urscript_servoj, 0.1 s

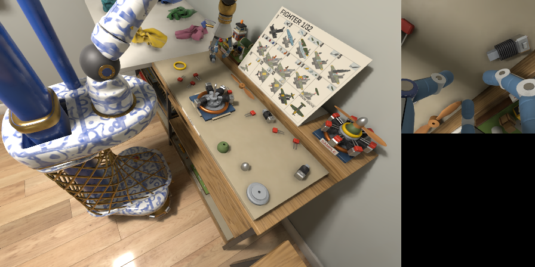R joints -8 40 7 77 -5 64 2, 590 118 945, -2 -1 -100, 97 24 -2, 44, tips 0 -30 147, 26 15 147, -26 14 146. Torso joints 518. Base. Camera 52 -597 1451, 35 49 -80, 88 -47 10
servoj([-0.1443, 0.7012, 0.1225, 1.3497, -0.0919, 1.1163, 0.0367])
rq_move(177)
set_thumb([0.000, -0.030, 0.147])
set_index([0.026, 0.015, 0.147])
set_middle([-0.026, 0.014, 0.146])
set_torso([0.518])
set_base([0.000, 0.000, 0.0000])

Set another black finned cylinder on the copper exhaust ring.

servoj([-0.2294, 0.7832, 0.1122, 1.2308, -0.0916, 1.1363, 0.1516])
set_middle([-0.026, 0.014, 0.147])
set_base([0.000, 0.000, 0.0003])
